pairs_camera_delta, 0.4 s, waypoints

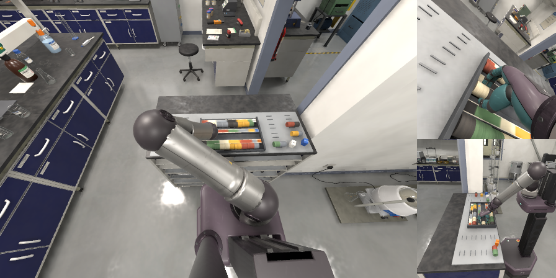R -12 -26 890, 0 51 86, -4 -86 51, 35, tips 15 22 124, 24 71 125, 7 72 125, -10 42 56, -22 42 51. Base. Camera 797, 0 -51 -86

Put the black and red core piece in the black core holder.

position x=+27 y=-28 z=-39 grip=+15 thumb thumb_x=+0 thumb_y=-7 thumb_z=+0 index index_x=-1 index_y=+8 index_z=+0 middle middle_x=-1 middle_y=+7 middle_z=+0 ring ring_x=+0 ring_y=-1 ring_z=+7 little little_x=+1 little_y=-3 little_z=+5
